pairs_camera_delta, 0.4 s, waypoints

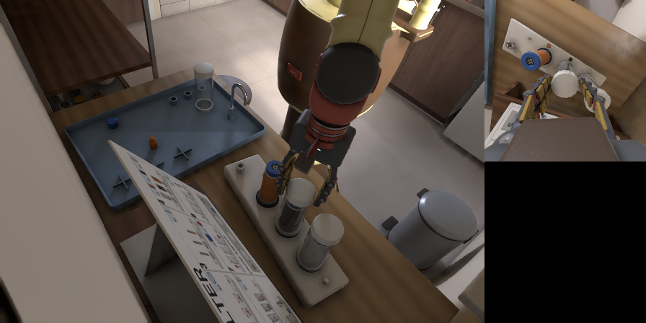R 120 57 648, -8 64 77, 88 41 -25, 63. Base. Camera 720, 8 -63 -77

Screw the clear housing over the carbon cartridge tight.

position x=+0 y=+0 z=-1 rotation rx=+0.3 ry=-0.1 rz=+0.2 grip=-19 | base forward=+0 left=+0 turn_left=+0.0
